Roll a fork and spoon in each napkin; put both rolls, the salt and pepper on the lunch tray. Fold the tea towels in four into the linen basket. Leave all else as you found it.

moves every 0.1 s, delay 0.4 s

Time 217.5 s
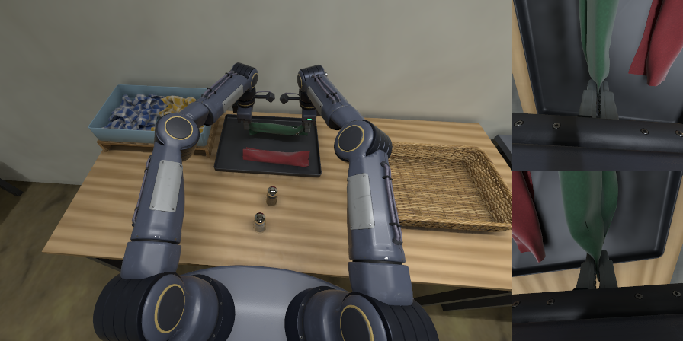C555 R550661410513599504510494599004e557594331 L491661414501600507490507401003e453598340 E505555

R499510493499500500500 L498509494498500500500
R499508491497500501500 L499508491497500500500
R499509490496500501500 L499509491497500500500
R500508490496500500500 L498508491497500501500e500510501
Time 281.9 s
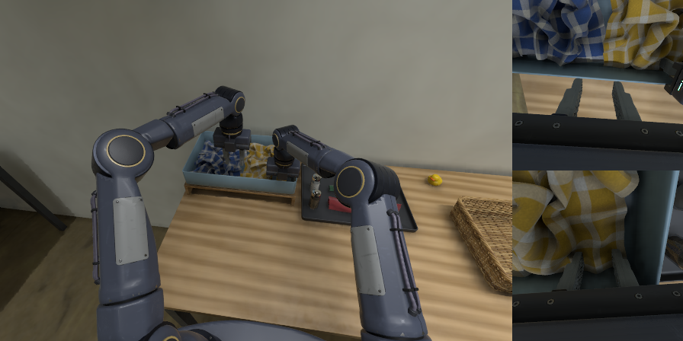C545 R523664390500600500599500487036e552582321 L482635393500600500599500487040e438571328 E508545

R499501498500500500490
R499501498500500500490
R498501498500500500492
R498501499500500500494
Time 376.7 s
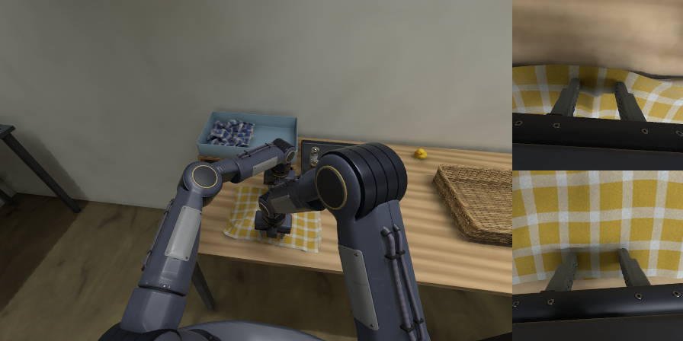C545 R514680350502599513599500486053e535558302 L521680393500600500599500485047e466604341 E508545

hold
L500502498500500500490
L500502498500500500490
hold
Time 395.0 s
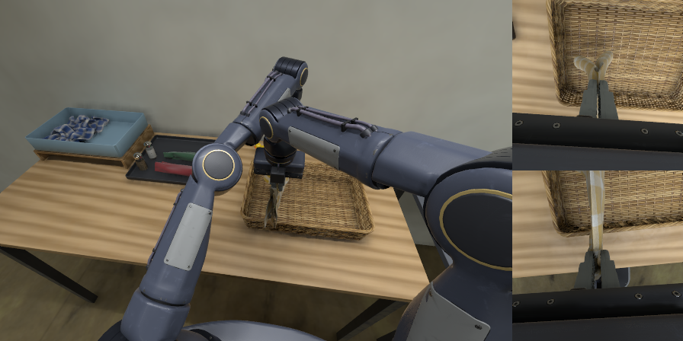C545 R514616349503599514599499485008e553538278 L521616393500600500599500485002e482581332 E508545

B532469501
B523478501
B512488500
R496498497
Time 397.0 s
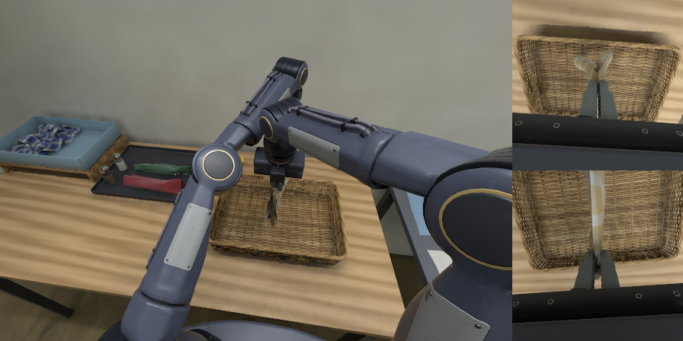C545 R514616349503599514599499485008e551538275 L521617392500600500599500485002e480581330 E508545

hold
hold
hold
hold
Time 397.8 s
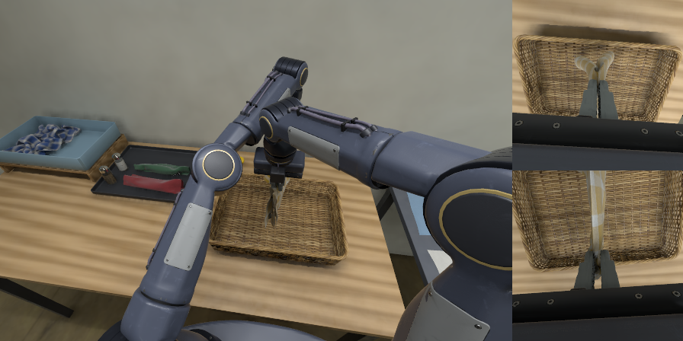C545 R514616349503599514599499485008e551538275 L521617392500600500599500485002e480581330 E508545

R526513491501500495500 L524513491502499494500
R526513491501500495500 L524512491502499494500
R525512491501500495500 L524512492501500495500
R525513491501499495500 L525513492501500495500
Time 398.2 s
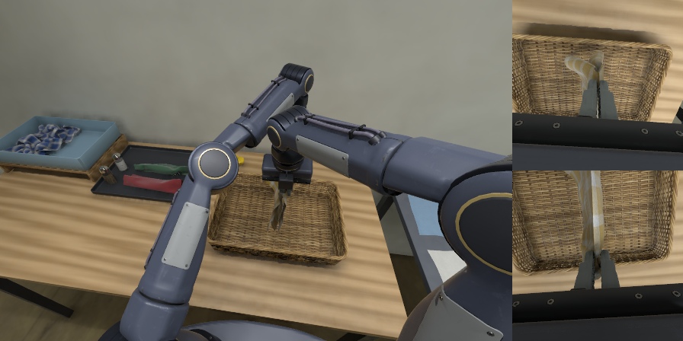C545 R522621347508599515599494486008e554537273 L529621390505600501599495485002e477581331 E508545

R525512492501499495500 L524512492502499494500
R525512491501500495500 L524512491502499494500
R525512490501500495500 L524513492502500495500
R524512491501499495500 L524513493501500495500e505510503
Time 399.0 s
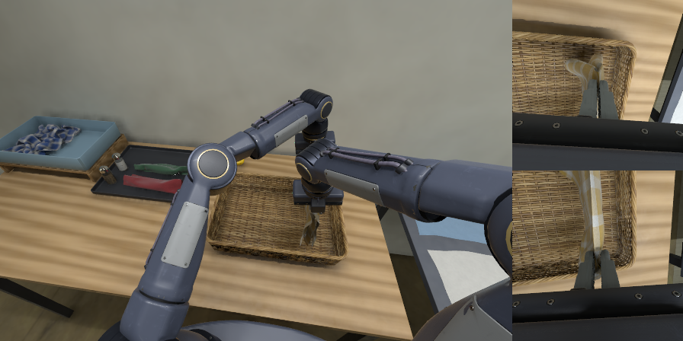C545 R543632340521596518597481487008e559535268 L549632384519598505597482486002e477583332 E508545

R512511497499500494500 L512511497499500494500
R511511497499500494500 L512511498500500494500
R511512496499500494500 L513511498500500493500
R510511497499500494500 L510511498499500494500
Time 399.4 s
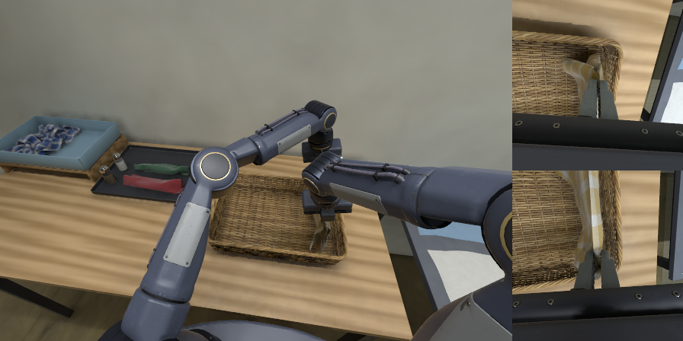C545 R550637339528594518596474487008e558536269 L556637382527596504596474487002e477586333 E508545

R501508499499500496500 L500508500500500496500
R490507500499500497500 L491506501500500497500
R484505501500500498500 L485504502500500497500
R483505501500500498500 L484505502
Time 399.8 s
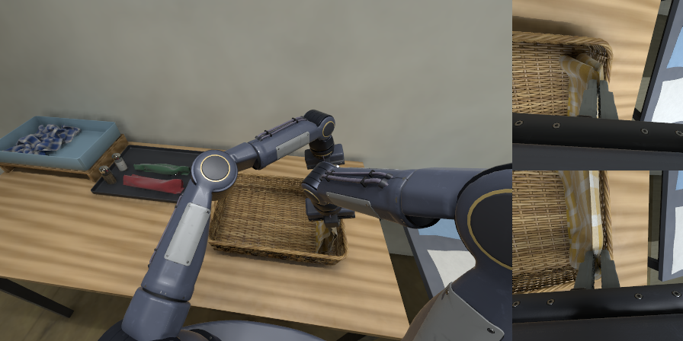C545 R556643338537591517593464488008e554537274 L563643381536593503593464487002e476591335 E508545

R484505501500500498500 L484505502500500498500
R484505501 L485505502
R484505501500500499500 L484505502500500499500
R484505501499501498500 L484505503500500499500e483506504
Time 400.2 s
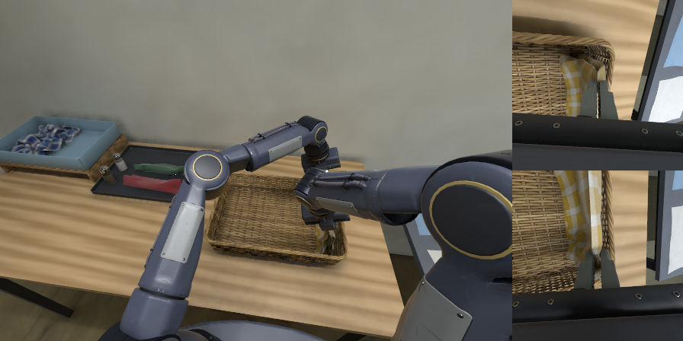C545 R553646338541590516591460488008e549538277 L559646382540592502591460488002e469591337 E508545

R485506501 L485507503
R487508501500500500500 L487509502
R488510500 L488509501
R488510500 L488509501
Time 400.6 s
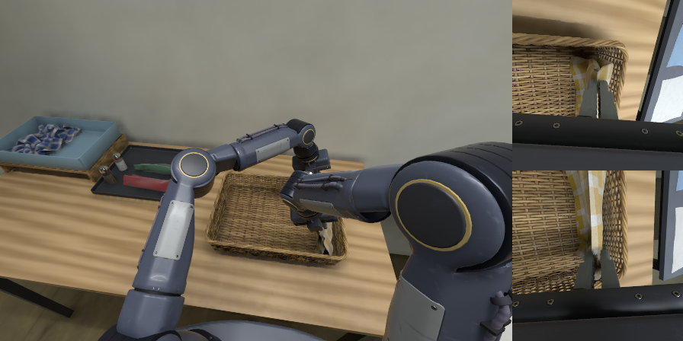C545 R548648339543589516590458488008e545540279 L554648382542591502590459488002e464591338 E508545

R488509500 L487509502
R489508500 L488509502
R492505500 L492505501
hold
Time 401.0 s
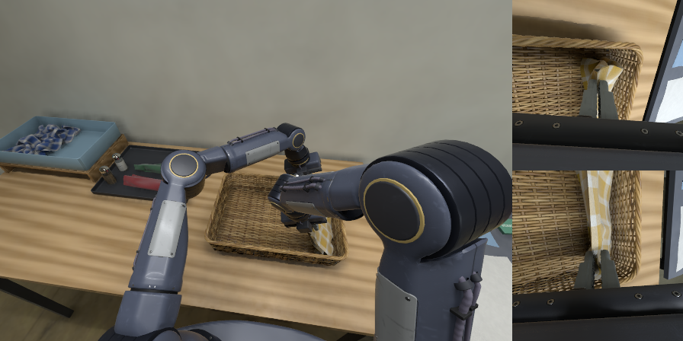C545 R542652340544588515590457488008e539542283 L549652383543590501590458488002e458594339 E508545

hold
hold
hold
hold
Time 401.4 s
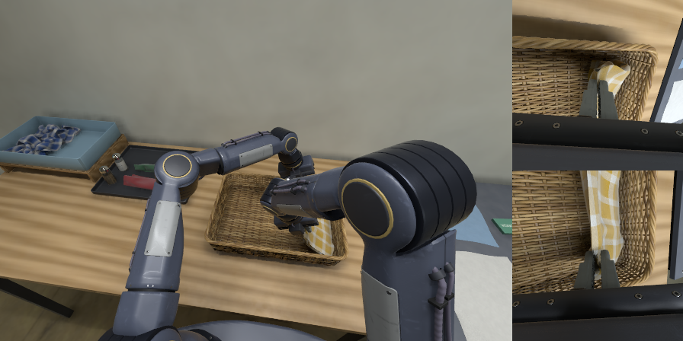C545 R538656341544588515590457488008e536545285 L544656384543590501590458488002e454595339 E508545

hold
R496498499 L496498500
R491496500 L492496501
R489495500 L489495501
R489496500 L490495501
R490496500 L490496501
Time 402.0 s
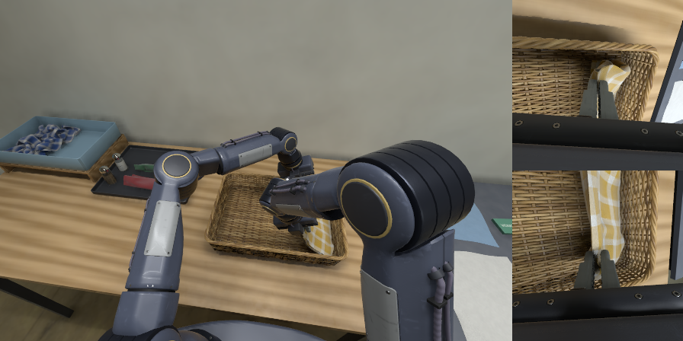C545 R538656341544589515590458488008e535545285 L544656384542591502590458488002e454595339 E508545

R490496500 L490495501
R490495500 L490495500
R490496500 L491495500
R494497500 L494497500
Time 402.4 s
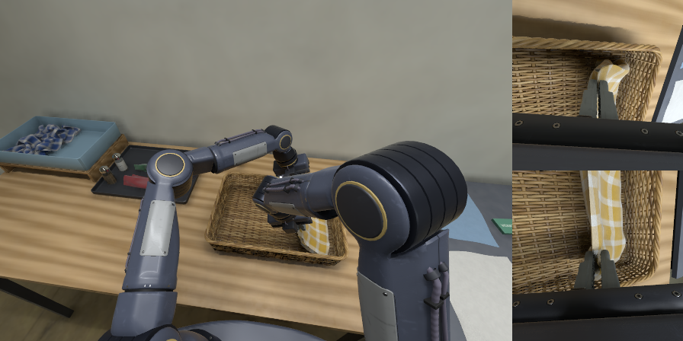C545 R533654342544588516590458488008e534545285 L539654385542591502590458488002e450593339 E508545

R498498499
hold
hold
hold
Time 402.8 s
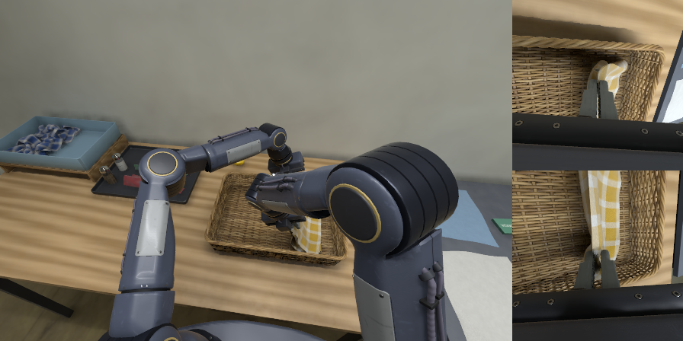C545 R530653342544588515590457488008e532545285 L536653385542591502590458488002e447592338 E508545

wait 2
R496505500 L497505500500500499500
R493511500500500499500 L493510501
R491513500 L491513502500499499500
R491512500500500499500 L491513501500499499500e491511502
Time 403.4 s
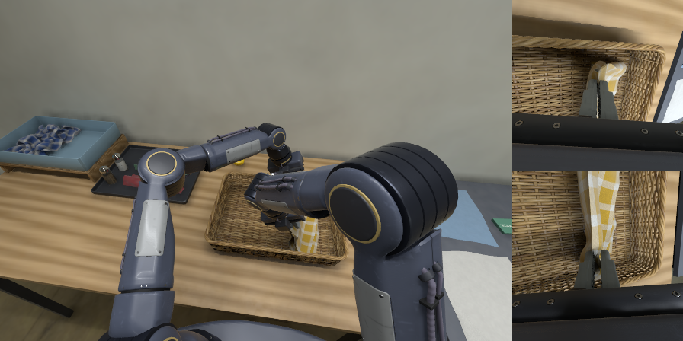C545 R529653342544588515590458488008e532545285 L536653385542591502590458488002e447592338 E508545

R492513500 L492513500
R492514499 L492513501500500499500
R492513500500500499500 L492512501
R492513500 L492513501500500498500
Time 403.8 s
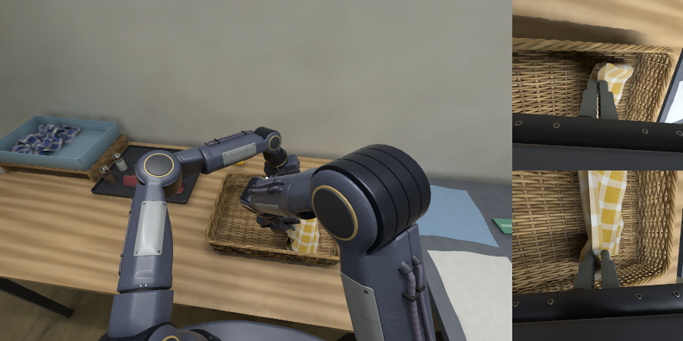C545 R526658343545588515589456488008e528549288 L532658386544590501589457488002e444595339 E508545

R492513500500500498500 L492513501
R492512499 L492513501500500498500
R493512499500500499500 L493513501
R493512500499500499500 L493512501500500498500
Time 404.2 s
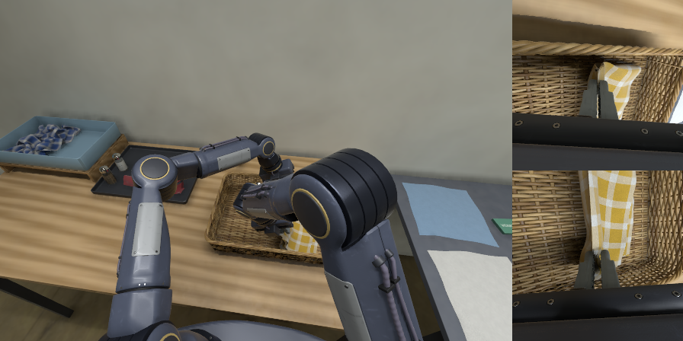C545 R523663343546587515589455488008e524552290 L529663387545590501589456488002e441597339 E508545

R494512500499500498500 L494512501
R495512499500500497500 L495512501500500498500
R495512499 L496512500500500497500
R496511499500499498500 L496510500
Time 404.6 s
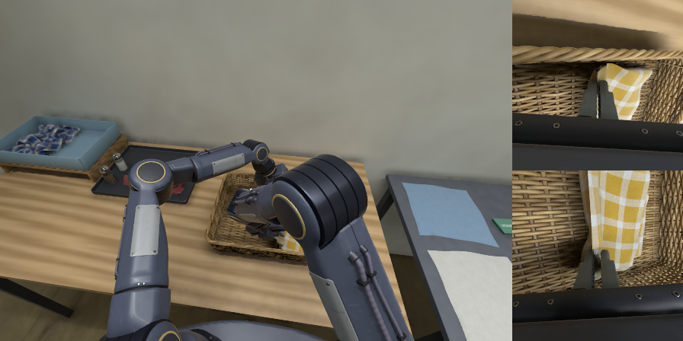C545 R520669344548586515588453488008e519556293 L526669387547588501588454488002e438601339 E508545

R497507499 L498506500
hold
hold
hold
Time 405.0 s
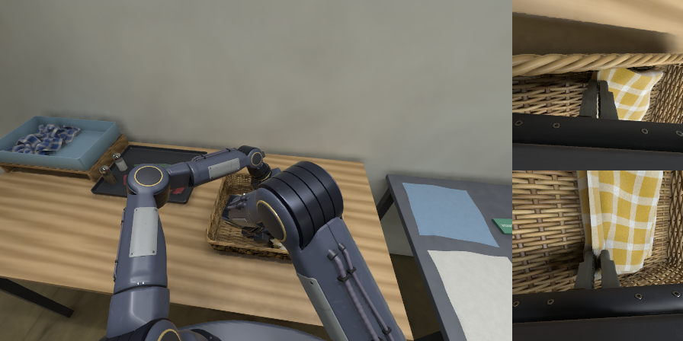C545 R517675344551585515586450488008e513563295 L523675388550587500586450488002e434606339 E508545

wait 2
R501499499499500500515 L501500500501499500515
L500499500501499500507
R501498498 L500499499500500500500
hold
R500498499501500500507
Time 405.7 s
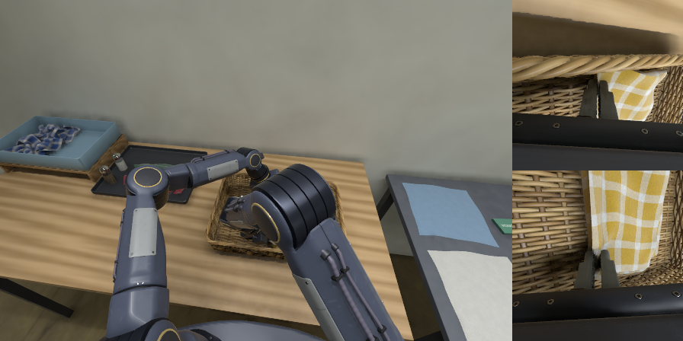C545 R517676344552584515586450489008e512563296 L523675388550586500586450488002e434606339 E508545

L501499499500500500509
hold
R501499500
hold
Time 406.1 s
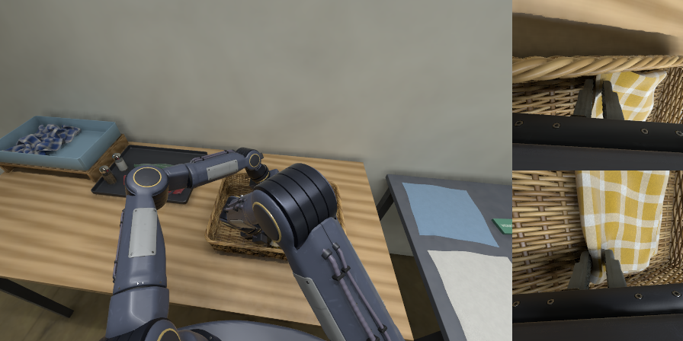C545 R517675344552584514586449489023e513563296 L523675388550586501586450489008e434606339 E508545

R501499499
hold
hold
hold
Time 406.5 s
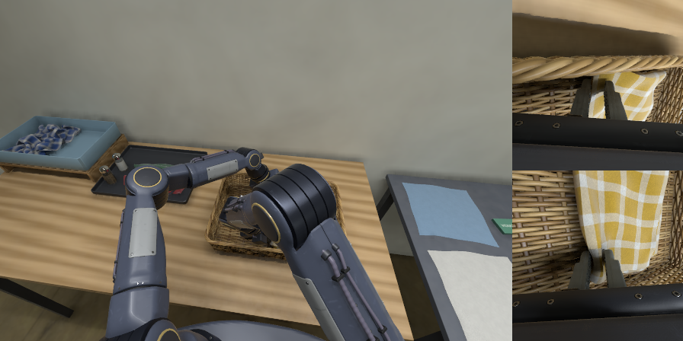C545 R516675344552584515586449489018e512563295 L523675388550586500586450489017e434606339 E508545

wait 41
R501499499500500500508 L501498499500500500508
hold
hold
R500499499 L500499498
hold
L500499499
R498499500 L497498500e498504500
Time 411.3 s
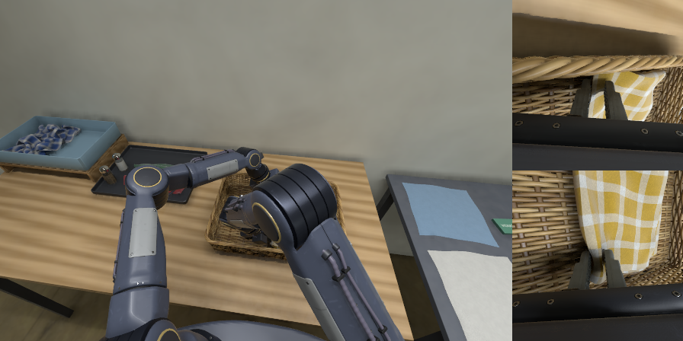C545 R517675344552584515586449489026e512563295 L523675388551586500586450489017e434606339 E508545

R492497501500500501500 L492497500501500501500e495502499
R487496501500500502500 L488497501
R486496500 L486496502501500502500
R487496501500500502500 L485496502500500502500
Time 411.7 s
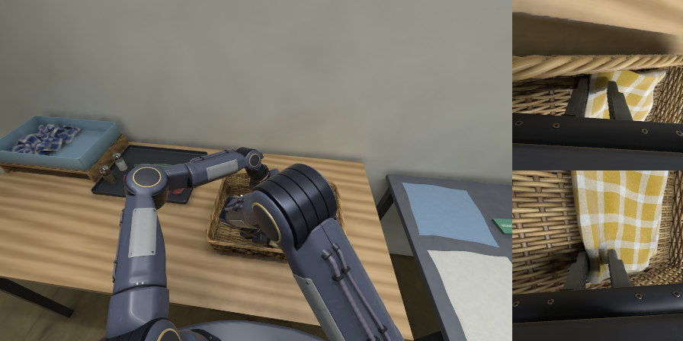C545 R516675344552584515586449489026e512563295 L523675388550586500586450489025e434606339 E508545

R488496501 L486496501500500502500
R489491501501500503504 L488490501500500503505
R489481500501500505500 L490480500501500504500
R491472500501501506503 L491472499501500506503
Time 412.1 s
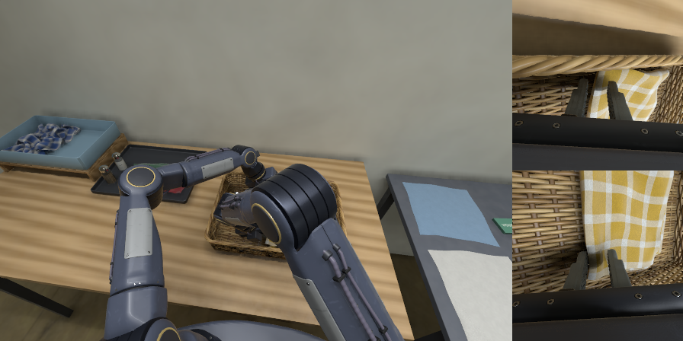C545 R511673345550585515586451489026e512563295 L518673389549587501587451488025e431605338 E508545

R491470499501500506500 L491469499501500507500
R491470500501500506504 L491469499501500506500e502481496
R491471499501500506500 L491470499501500506500e502483496
R493477499501500505500 L493476499501500505500
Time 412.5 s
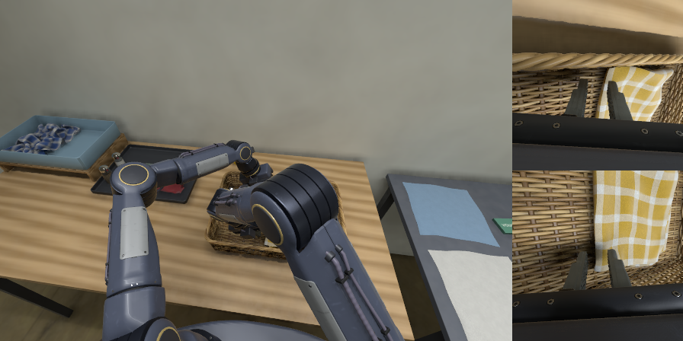C545 R506667346545588515589456488026e515559293 L512667389545589502589456488025e429597336 E508545

L498488499
R500497499
hold
R501499499
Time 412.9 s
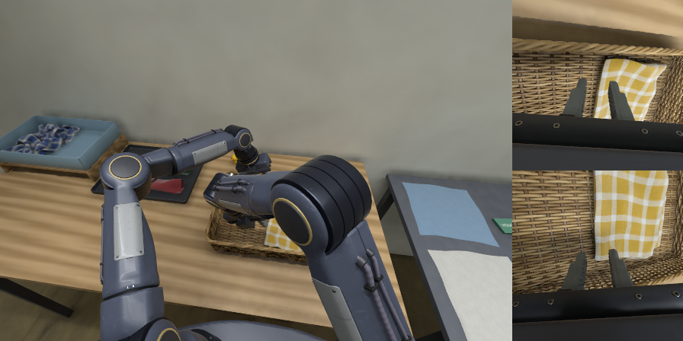C545 R502655346537591517593464488030e520553289 L508655390536593503593464488028e429590334 E508545

L501499498500500500505
hold
hold
hold
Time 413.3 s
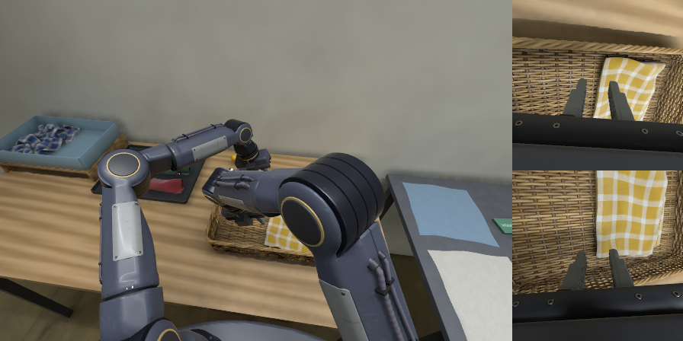C545 R501654346536592517593465488030e521552289 L507654390535594503593465488028e430589334 E508545

L501499499500500500497
hold
hold
L500499499500500500507
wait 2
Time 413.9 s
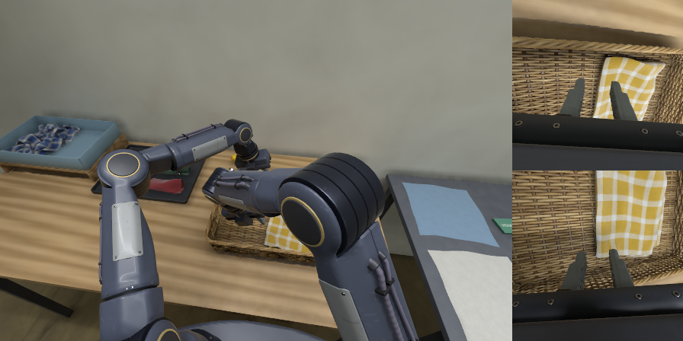C545 R501654346537592517593465488030e521552289 L507654390535593503593465488033e429589334 E508545

R502499500 L501499499
hold
R501500499
hold
hold
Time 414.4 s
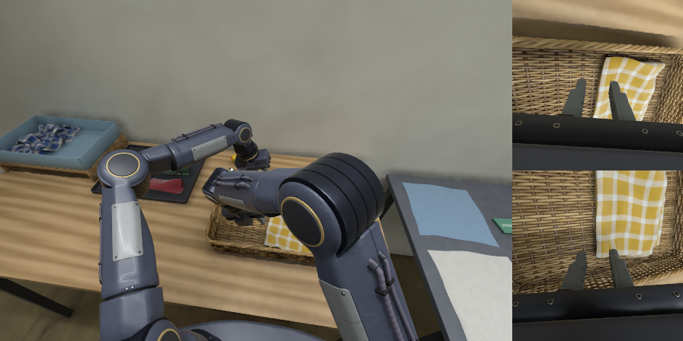C545 R501654346537592517593465488030e521552289 L507654390535593503593465488030e429589334 E508545

R501499499
hold
R507494496501500502504 L494495496501500502503
R519486490501501505500 L481486490503501505500
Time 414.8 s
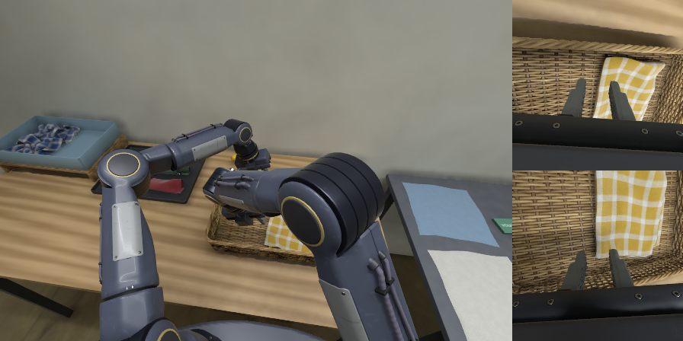C545 R501654346537592517593465488030e521552289 L507654390535593503593465488030e429589334 E508545

R527480485501502507508 L472480486504501506507
R530479483502502507500 L470478484505500506500
R530479483502501507504 L470479485504500507505e481478481
R529479484501501507500 L470479486504501507500e484481481
R530479485501501507504 L469479487504501507503e484479479
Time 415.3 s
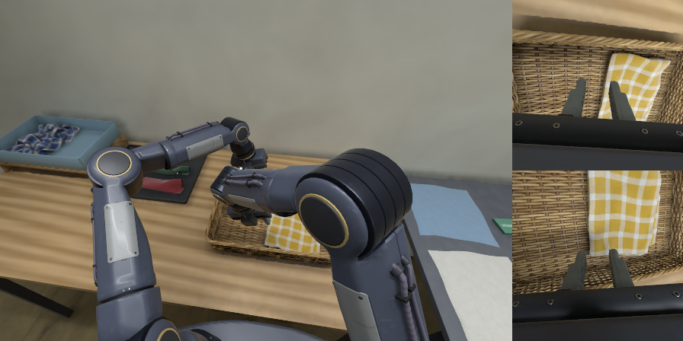C545 R508649343531593517595471486037e529546284 L500649386530595506595471486037e425583330 E508545

R529480484501502507500 L470480486504501507500e486479477
R533479485501501506500 L471479483504500506500
R537482486500500504500 L476482477503500504500
R540482487499500504500 L478482474502499504500
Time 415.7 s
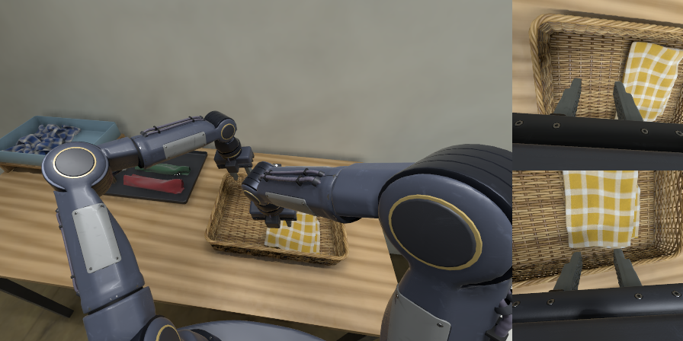C545 R520640337521596519597482484045e546538274 L487640381521597512597481484045e417573321 E508545

R539483487499500504500 L479483473502499504500
R540483488499500504500 L478483472503500504500e490479466
R540483487499500503500 L478483471503500503500e491480463
R540483487499500503500 L478483472502499503500
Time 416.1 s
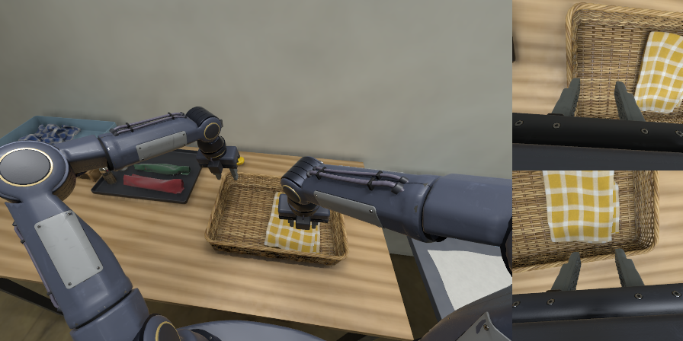C545 R533633332515597520598489483045e559534265 L476633374515597517598488483045e412565312 E508545

R540483487499500503500 L479483473502499503500
R540484488499500504500 L479482473503500503500
R539484488499500504500 L478482473503500503500
R530487490 L483487478502500503500
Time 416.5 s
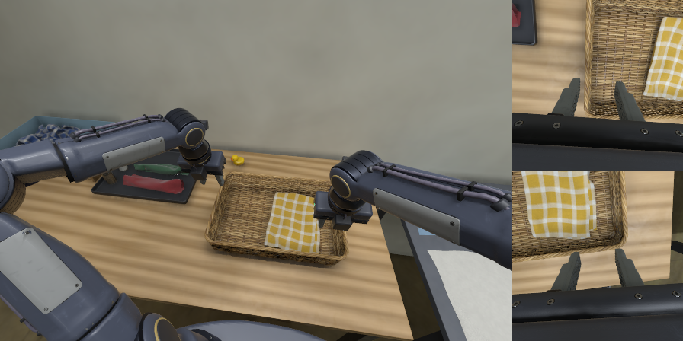C545 R552625326508598519599495484045e576535250 L466625361509597522598495483045e408553292 E508545

R515494494500500501500 L492494489
hold
hold
hold
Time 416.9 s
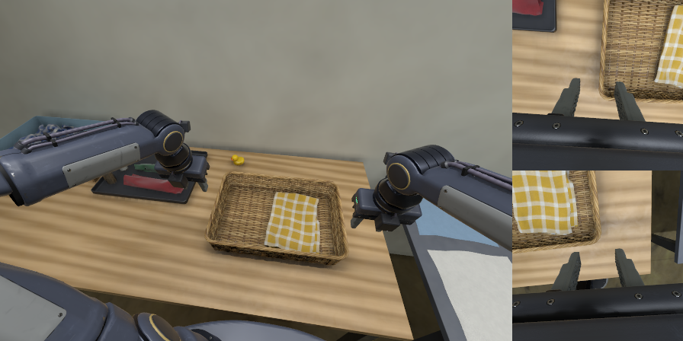C545 R567619322503598517599500484045e581537241 L457619351505596526599499484045e411545275 E508545

hold
hold
R499499499
hold
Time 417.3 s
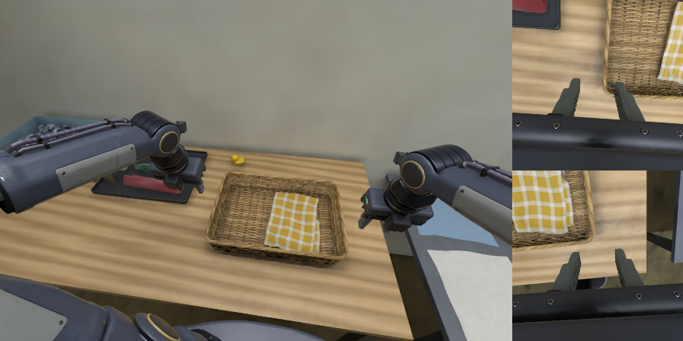C545 R569619321502598517599500484045e583537238 L457618350505596526599500483045e414542270 E508545

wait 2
B497503500
B489511500
B479522500
B469531500
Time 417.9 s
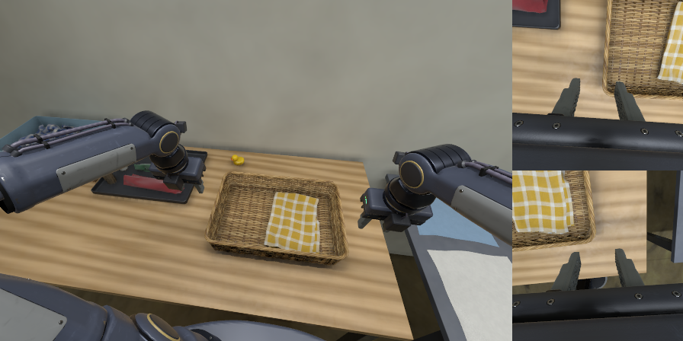C545 R568619321503598517599500484045e583537238 L456618350504596526599500483045e414542270 E508545

B463537500
B462538499
B465535499
B472529500
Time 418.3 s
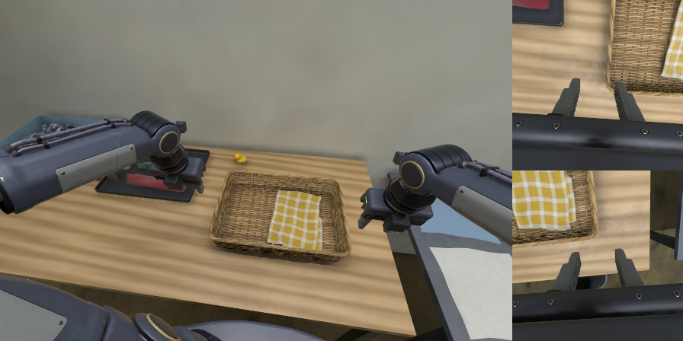C545 R568619321502598517599501484045e579537235 L456618350504597526599500484045e411541267 E508545

B482519500
hold
B499505500
B501509500
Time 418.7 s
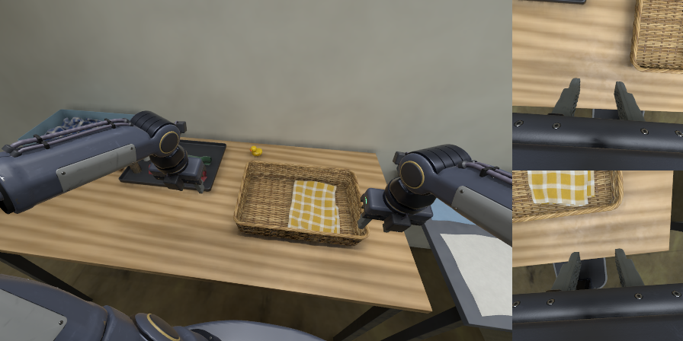C545 R569618322503598518599500484045e582537238 L457618350505596526599500483045e414542270 E508545

B500516500
B500523500
B501530500
B501536500
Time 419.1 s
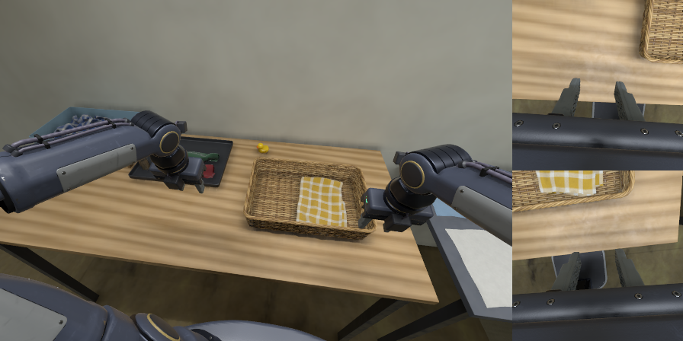C545 R568619321502598517599501484045e581537238 L456618350504596526599500483045e413542270 E508545

B501541500
B502547500
B502552500
B502557501
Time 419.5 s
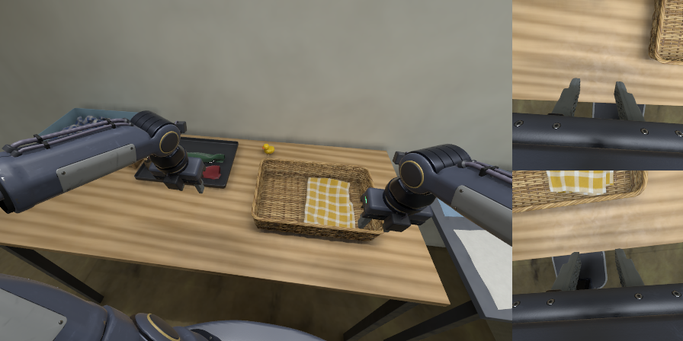C545 R568619322502598517599501484045e582537238 L456618350504596526599500483045e414542270 E508545

B501560501
B502564500
B502567500
B502570500
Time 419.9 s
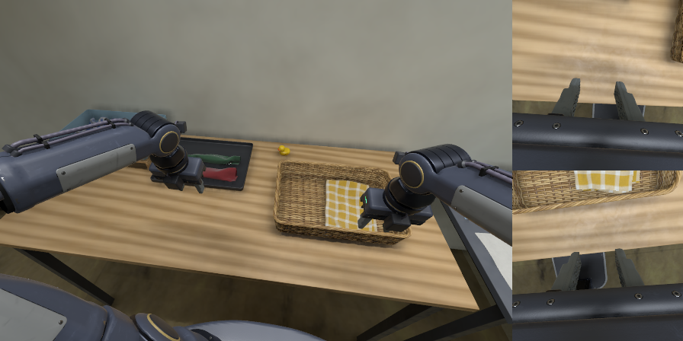C545 R568619321502598517599501484045e582537238 L456618350504596526599500483045e414542270 E508545

B502572500
B502572500
B502574500
B502574500
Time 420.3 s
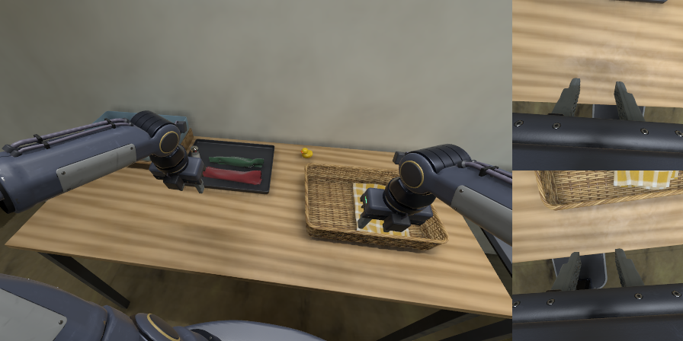C545 R568619321502598517599500484045e582537238 L456618350504596526599500483045e414542270 E508545

B502573501
B502573500
B502571500
B502567500
